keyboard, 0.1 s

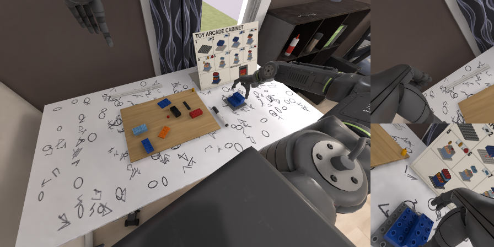R 290 495 554, -1 100 -2, -51 1 86, 81, tips 13 -8 104, 20 87 105, 5 86 105, -8 33 56, -18 33 50. L -213 159 397, 0 100 0, 55 0 -84, 81, tips 13 10 103, 18 -89 104, 3 -90 105, -11 -90 102, -24 -88 86. Base. Head -33 55. Camera 1280, 0 82 58, 100 0 0

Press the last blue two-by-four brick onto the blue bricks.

R> a17 r2 s12
